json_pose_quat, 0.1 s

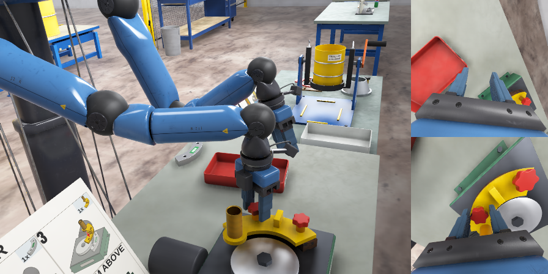R 603 140 122, -1 0 -100, 98 -22 -1, 44. L 545 367 164, 31 10 -95, 86 -45 23, 50. Base. Camera 990 -402 657, -62 63 -46, 74 67 -7
{"right": {"position": [0.603, 0.140, 0.122], "rotation": [0.001, -0.781, -0.625, 0.003], "gripper": 0.044}, "left": {"position": [0.545, 0.367, 0.164], "rotation": [0.040, 0.837, 0.522, 0.161], "gripper": 0.050}, "base": [0.000, 0.000, 0.000]}

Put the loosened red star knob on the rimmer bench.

{"right": {"rotation": [-0.002, -0.903, -0.429, 0.001], "gripper": 0.022}}
